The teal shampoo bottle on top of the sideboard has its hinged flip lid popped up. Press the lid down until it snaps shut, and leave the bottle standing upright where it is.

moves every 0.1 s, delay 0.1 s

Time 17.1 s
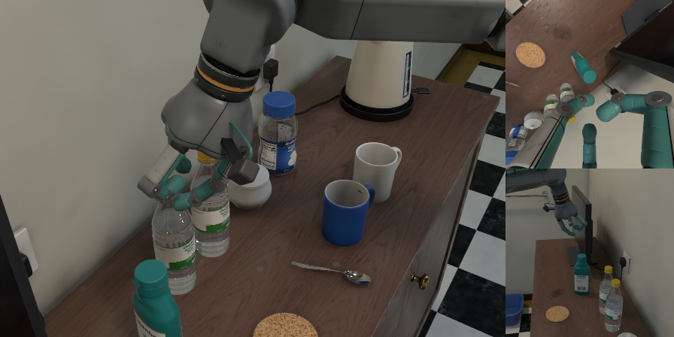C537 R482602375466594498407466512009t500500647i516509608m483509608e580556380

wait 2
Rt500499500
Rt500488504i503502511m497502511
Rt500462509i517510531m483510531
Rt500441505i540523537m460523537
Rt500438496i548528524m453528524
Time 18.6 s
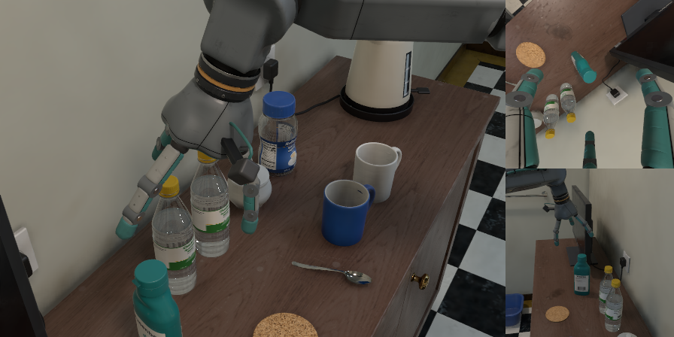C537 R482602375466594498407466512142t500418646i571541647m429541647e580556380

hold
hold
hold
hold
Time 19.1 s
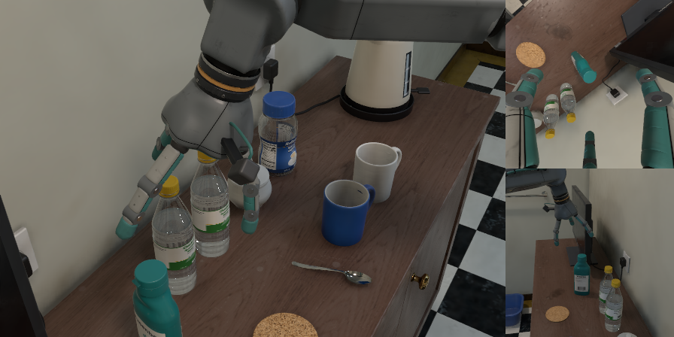C537 R482602375466594498407466512142t500418646i571541647m429541647e580556380

done
